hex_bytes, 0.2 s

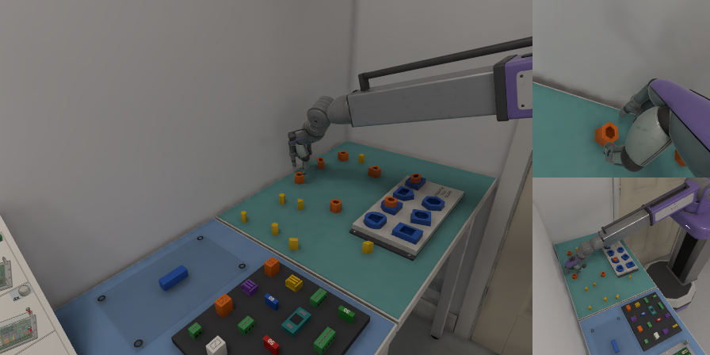R 74 475 943, 0 100 0, -41 0 91, 24, tips 15 18 122, 15 77 123, 6 36 87, -9 31 79, -18 32 70. Base. Camera 1272, -3 47 88, 100 6 0

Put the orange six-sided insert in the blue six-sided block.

7EF80F8997E67FE81DCAC80681F8008047DE800800800800800800800800800800800800800
